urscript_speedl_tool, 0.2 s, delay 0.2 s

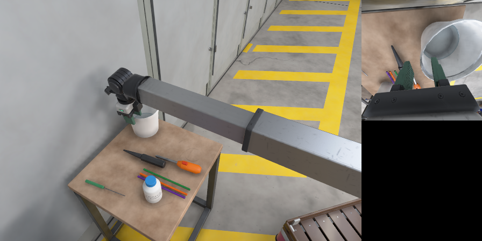R -206 660 692, 4 99 9, 39 -10 91, 40. Camera 1371, -2 71 71, 100 3 0

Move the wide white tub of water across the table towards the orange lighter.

speedl(in_tool([-0.001, -0.001, 0.054, 0.00, 0.00, 0.00]), a=5)
rq_move(147)
